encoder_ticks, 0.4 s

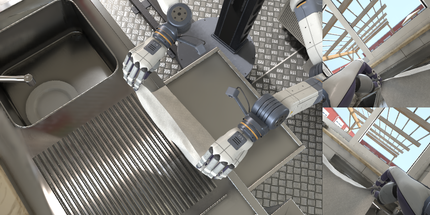R joints 114 0 -106 76 -143 65 -86, 713 114 1133, 65 4 -76, 76 5 65, 0, tips 16 39 123, 20 49 125, 5 46 125, -13 47 122, -27 49 109. L joints 77 57 -52 79 59 -39 17, 756 403 1137, 64 -6 -76, -76 6 -65, 0, tips 16 -40 126, 23 -50 125, 3 -46 125, -12 -47 122, -28 -49 109. Torso joints 621. Camera 964 425 2056, -26 -22 -94, -69 73 2
3343,2048,836,2908,424,2791,1069,0,16,39,123,20,49,125,5,46,125,-13,47,122,-27,49,109,2925,2695,1455,2943,2717,1602,2242,0,16,-40,126,23,-50,125,3,-46,125,-12,-47,122,-28,-49,109,621

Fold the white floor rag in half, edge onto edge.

3306,2032,816,2811,387,2719,1060,0,18,60,114,19,34,118,5,40,122,-13,48,122,-27,49,109,2942,2627,1426,2841,2702,1673,2220,0,18,-70,112,19,-35,119,4,-40,122,-12,-47,122,-27,-49,109,620
